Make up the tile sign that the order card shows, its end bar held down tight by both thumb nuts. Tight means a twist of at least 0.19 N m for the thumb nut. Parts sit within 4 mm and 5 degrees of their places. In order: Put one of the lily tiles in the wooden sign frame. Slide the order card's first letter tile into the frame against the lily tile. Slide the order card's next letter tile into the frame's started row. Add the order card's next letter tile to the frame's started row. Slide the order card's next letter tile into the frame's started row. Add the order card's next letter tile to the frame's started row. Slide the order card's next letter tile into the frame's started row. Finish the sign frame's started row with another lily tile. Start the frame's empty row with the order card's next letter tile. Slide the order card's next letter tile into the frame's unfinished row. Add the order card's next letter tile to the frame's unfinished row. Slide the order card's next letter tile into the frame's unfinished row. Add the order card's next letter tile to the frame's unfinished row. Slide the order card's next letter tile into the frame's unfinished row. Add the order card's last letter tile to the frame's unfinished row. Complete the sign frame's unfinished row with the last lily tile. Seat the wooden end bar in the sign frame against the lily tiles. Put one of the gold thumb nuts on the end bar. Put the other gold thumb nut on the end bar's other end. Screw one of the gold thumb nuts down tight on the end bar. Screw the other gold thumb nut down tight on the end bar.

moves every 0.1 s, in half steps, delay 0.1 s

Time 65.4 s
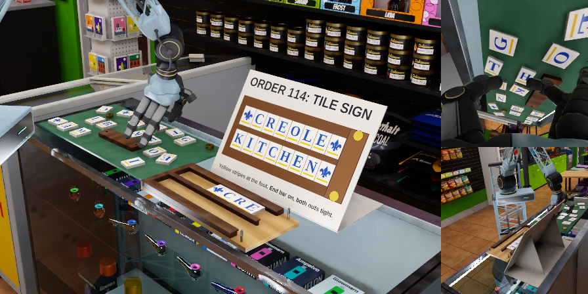C523 R460653657490596527440516422044t500465658i530624657m500533660r470625657e401498600

R500500500
R500500500500500500500
R500500500
hold
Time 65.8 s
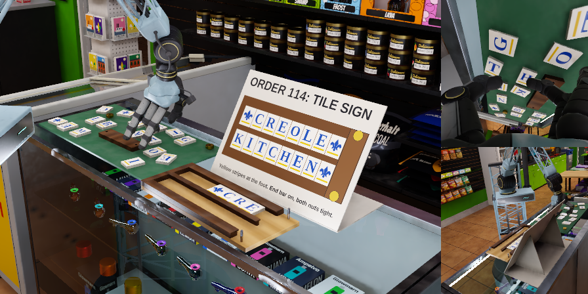C523 R460654658491596528439516422044t500465658i530624657m500533660r470625657e402498601

hold
R500512500
R498524500e519512494
R498528500e521514494
R500520500e516510500
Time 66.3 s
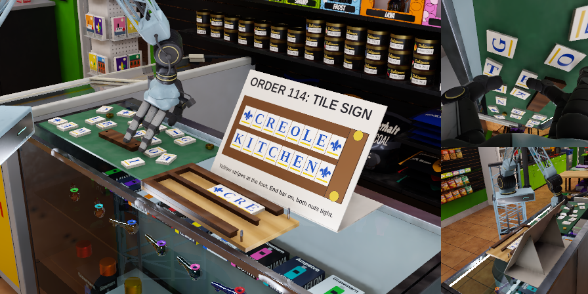C523 R460657658491596527439516422044t500465658i530624657m500533660r470625657e403500601

R509510507e513508507
R519504514e511510509
R522502516e509510511
R516500516
